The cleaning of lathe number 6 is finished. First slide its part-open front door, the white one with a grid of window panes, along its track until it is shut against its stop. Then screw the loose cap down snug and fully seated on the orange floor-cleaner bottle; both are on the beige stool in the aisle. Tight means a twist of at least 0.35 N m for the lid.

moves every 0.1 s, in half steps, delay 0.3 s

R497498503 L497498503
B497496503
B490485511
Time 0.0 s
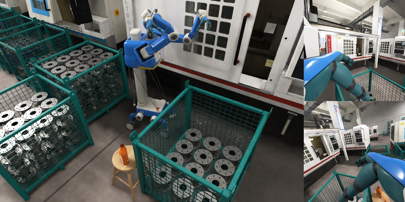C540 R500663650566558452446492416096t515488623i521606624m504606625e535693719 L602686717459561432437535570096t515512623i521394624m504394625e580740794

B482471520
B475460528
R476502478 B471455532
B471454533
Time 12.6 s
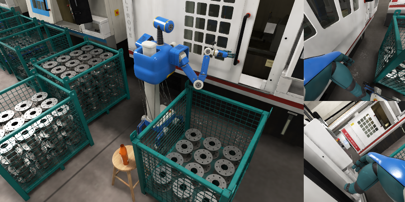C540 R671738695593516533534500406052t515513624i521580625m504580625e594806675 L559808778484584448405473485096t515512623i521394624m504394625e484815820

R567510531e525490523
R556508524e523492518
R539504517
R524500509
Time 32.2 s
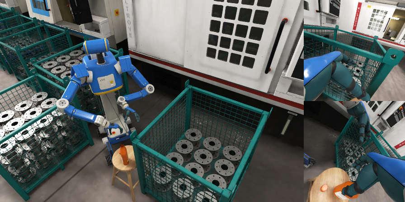C540 R397853566500600500598500521072t515504625i524590626m506590625e299776577 L433837585499558419400500502096t515512623i521394624m504394625e470818678

R499542503e502548499 L501542502e500546500
R501544502e502548499 L501544502e500546500
R501542502e502548499 L499542503e499546498
R501544502e502548499 L499544503e499546498
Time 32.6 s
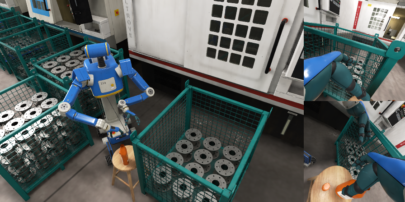C540 R397862566500600500598500521072t515504625i524590626m506590625e299785577 L433847585499558419400500502096t515512623i521394624m504394625e470828677

R501540502e502546499 L500540500e499544498
R499544503e502548499 L501544502e500546500
R499544503e502548499 L501544502e500546500
R498544501e502548499 L499544503e500546500
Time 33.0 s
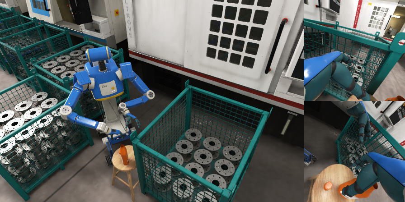C540 R397872566500600500598500521072t515504625i524590626m506590625e299794577 L433856585499558419400500502096t515512623i521394624m504394625e470837677

R500542500e502546499 L500542500e499546498
R501542502e502548499 L500542500e499546498
R501542502e502548499 L501544502e499546498
R501544502e502548499 L499544503e500546500
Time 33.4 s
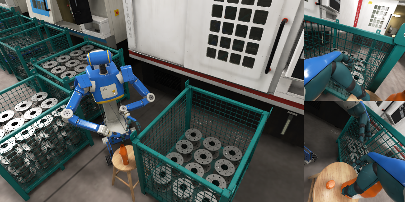C540 R397881566500600500598500521072t515504625i524590626m506590625e299803577 L433865585499558419400500502096t515512623i521394624m504394625e470846678

R501542502e502546499 L499542503e500544500
R499542503e502546499 L499542503e499544498
R499540503e500546500 L501542502e500544500
R498542501e502546499 L501542502e500546500
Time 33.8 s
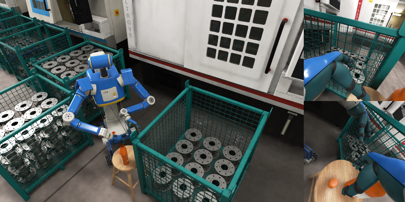C540 R397890566500600500598500521072t515504625i524590626m506590625e299812577 L433874585499558419400500502096t515512623i521394624m504394625e470855677

R500542500e502546499 L500540500e499546498
R500536500e502544499 L500536500e501544496
R501528502e499538498 L500528500e503540495
R501516502e499526498 L501518502e501528497
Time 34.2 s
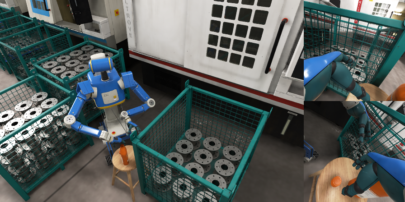C540 R397899566500600500598500521072t515504625i524590626m506590625e299821577 L433883585499558419400500502096t515512623i521394624m504394625e470864678

R499508503 Le499514498
hold
hold
R500500500
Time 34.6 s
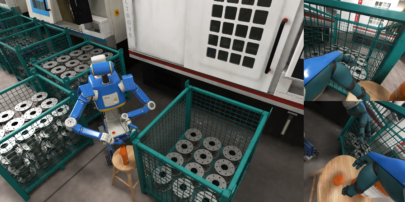C540 R397905566500600500598500521072t515504625i524590626m506590625e299828576 L433889585499558419400500502096t515512623i521394624m504394625e470872677

hold
hold
R499510504
R499528509
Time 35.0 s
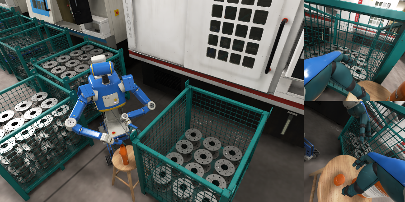C540 R397905566500600500598500521072t515504625i524590626m506590625e299829576 L433889585499558419400500502096t515512623i521394624m504394625e470872677

R498550513
R498562513
R499562509
R499554504
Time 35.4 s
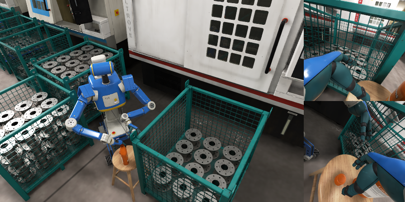C540 R397908567500600500598500521072t515504625i524590626m506590625e299830577 L433889585499558419400500502096t515512623i521394624m504394625e470872677

R501540502
R501526502e511514503
R501512502
hold
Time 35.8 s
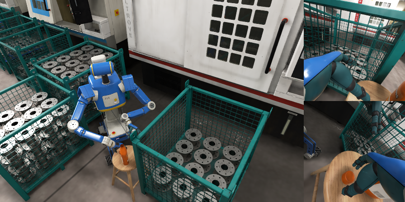C540 R397920568500600500598500521072t515504625i524590626m506590625e301838579 L433889585499558419400500502096t515512623i521394624m504394625e470872677

R500498500
hold
hold
hold
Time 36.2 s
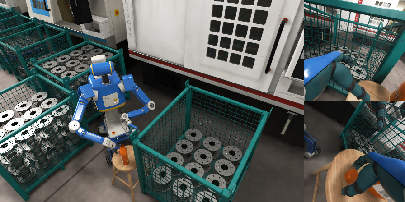C540 R397924568500600500598500521072t515504625i524590626m506590625e302839579 L433889585499558419400500502096t515512623i521394624m504394625e470872677

hold
R500498500
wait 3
Rt500509500i500489500m500488500
hold
Rt500509500i500490500m500488500
Rt500508500i500489500m500488500
Rt500509500i500488500m500488500
Rt500509500i500487500m500487500
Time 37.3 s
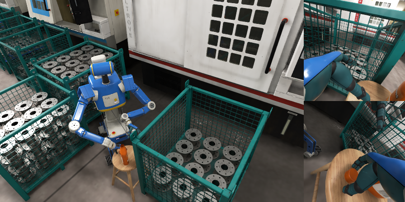C540 R397924568500600500598500521057t515509625i524582626m506582626e302840579 L433889585499558419400500502096t515512623i521394624m504394625e470872677

Rt500510499i500493499m500494499
Rt500501499i500498499m500499499
Rt501513497i499494498m500495497
Rt502524494i498488497m500489496
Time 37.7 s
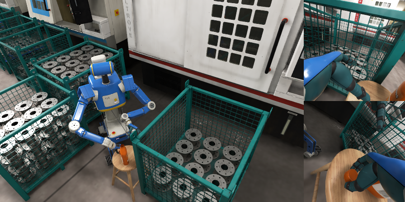C540 R397924568500600500598500521035t515519625i524569626m506568626e302840579 L433889585499558419400500502096t515512623i521394624m504394625e470872677

Rt503532490i498484495m499485494
hold
R500488500500498500500t502532490i498483495m499485494
R500472500500494500500t502531490
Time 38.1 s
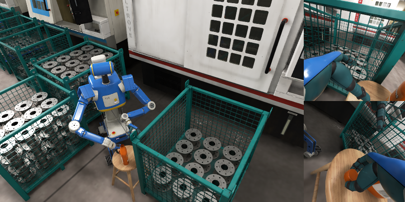C540 R397924568500600500598500521032t516520624i524568625m506567625e302840579 L433889585499558419400500502096t515512623i521394624m504394625e470872677

R500446500500488500500
R500418500500482500500
R501396497498478501500
R503390497498476501500e498448486
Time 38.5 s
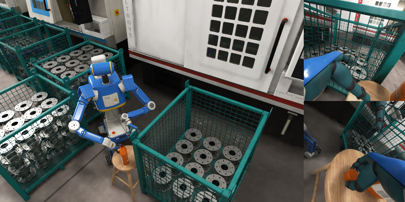C540 R397922568500600500597500523030t516521624i524567625m505566625e302839579 L433890585499558419400500502096t515512623i521394624m504394625e470872677

R504390494500474500500e506448485
R505390490503474501500e510450486
R508392485501472502500 L492498494
R512394479500472500500 L481494481e469520489
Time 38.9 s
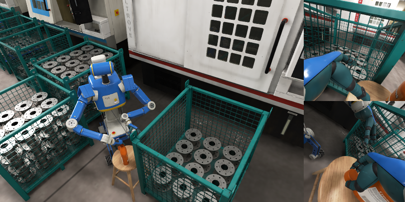C540 R397904567500600499593500536030t515521624i524567625m505566625e300830576 L433889585499558419400500502096t515512623i521394624m504394625e470872677

R516396472500470500500 L465492465498500501500e443534481
R520400464500468500500 L450490449e419542472
R527406453501466502500 L438488438e405540460
R532416443501466502500 L434488435e411524447
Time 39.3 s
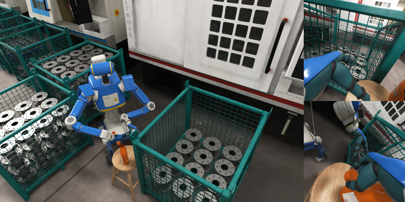C540 R399883564500600499585500553030t516521624i524567625m505566625e303821574 L431889583499558419400500502096t515512623i521394624m504394625e468873676

R534430438500468500500 L436490435e427506438
R536448438500470500500 L441494431e440490433
R532464445498476501500 L453506429e448484439
R524478458498482501500 L472526427e467478444
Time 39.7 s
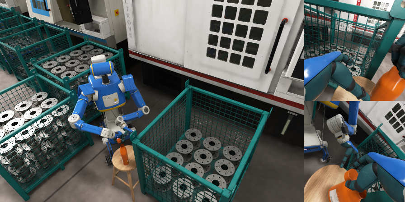C540 R403865555500600500571500570030t516521624i524567625m505566625e316814572 L420888572499558418400500501096t515512623i521394624m504394625e451881669

R515488474498490501500 L488536430e476478451
R506494487 L496538438e479482463
L499530452498500501500e479486473
R499496503498500501500 L500522466
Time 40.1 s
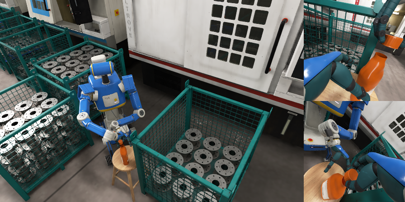C540 R409857544501600500558499582030t516521624i524567625m505566625e335810573 L411890557499558418400500501096t515512623i521394624m504394625e441878656

L502512480
hold
R501498502
hold
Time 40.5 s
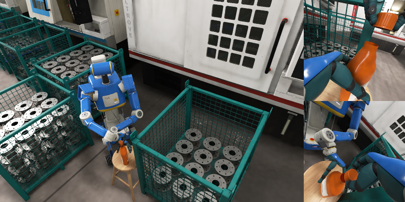C540 R410857542500600500556500583030t516521624i524567625m505566625e339810574 L410897547499557418400500501096t515512623i521394624m504394625e437875650

L501498502
hold
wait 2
R499496504
hold
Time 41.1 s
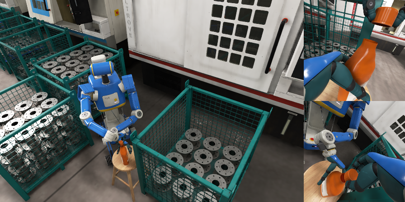C540 R410857542500600500556500583030t516521624i524567625m505566625e339810574 L410898546499557418400500501096t515512623i521394624m504394625e436875650

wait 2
Rt502531490i497482494 Lt500489501i500511501m500512500
hold
Lt500487501i500513501m500512500
Lt500488500i500511500m500512500
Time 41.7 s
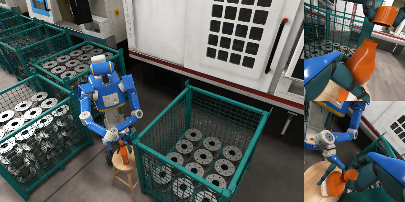C540 R410857543500600500556500583030t516521624i524567625m505566625e339810574 L410898546499557418400500501096t515512623i521395624m504394625e436875650

Lt500488500i500511500m500512500
Lt500488500i500510500m500512500
Lt500489500i500511500m500512500
Lt500501500i500500499m500501500
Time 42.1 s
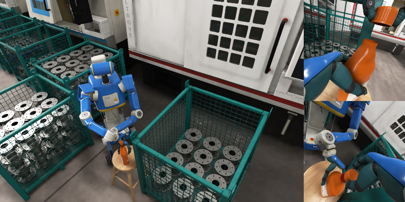C540 R410857543500600500556500583030t515521624i524567625m505566625e339810574 L410898546499557418400500501069t515495625i521412626m504411625e436875650

Lt500489499i500506499m500502499
Lt501476496i499513498m500506498
Lt502467494i499520498m500510498
Lt502469494m500511498
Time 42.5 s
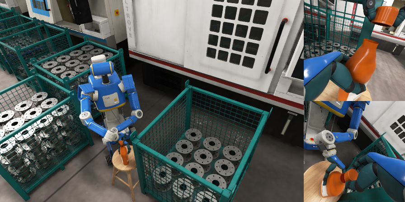C540 R410857543500600500556500583030t515521624i524567625m505566625e339810574 L411898546499557418400500501059t515491625i521416625m504417626e436875650

Lt502468493i500523497m500514497
hold
hold
hold
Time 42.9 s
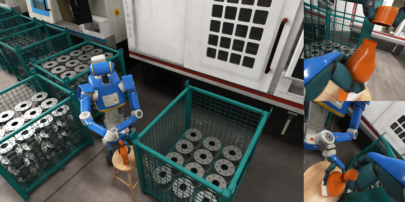C540 R410857543500600500556500583030t515521624i524567625m505566625e339810574 L410898546499557418400500501056t515488624i521417625m504417625e436875650

hold
R499500504
R501502508
R504504511
R504504511
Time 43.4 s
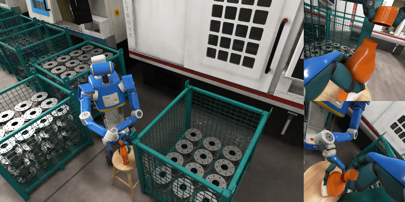C540 R410857543500600500556500583030t515521624i524567625m505566625e339810574 L410898546499557418400500501056t515488624i521417625m504418625e436875650

R502506508
R500508506
R499510504
R499510503
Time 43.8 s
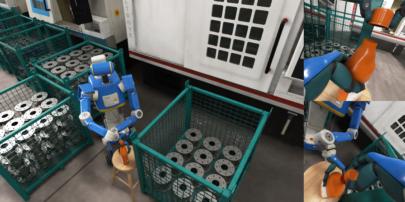C540 R411858544500600500556500583030t515521624i524567625m505566625e338810573 L410898546499557418400500501056t515488624i521417625m504418625e436875650

R501510502
R501510502
R501510502
R499510503
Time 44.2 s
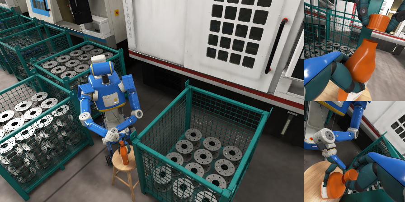C540 R411860544500600500556500583030t515521624i524567625m505566625e338812573 L410898546499557418400500501056t515488624i521417625m504418625e436875650

R499510504
R499510504
R501510502
R501510502
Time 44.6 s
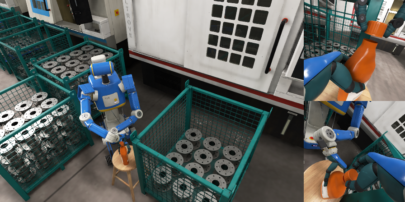C540 R411863544500600500556500583030t515521624i524567625m505566625e338813574 L410898546499557418400500501056t515488624i521417625m504418625e436875650

R501508502
R501508502
R501508502
R499506504
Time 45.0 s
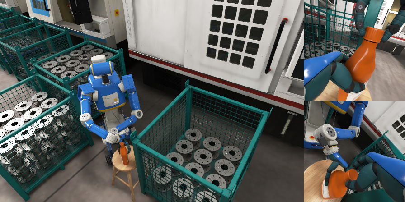C540 R411866544500600500556500583030t515521624i524567625m505566625e338815574 L410898546499557418400500501056t515488624i521417625m504418625e436875650

R499506503t502531490i497481494m501486495
R501498502
hold
R499498503
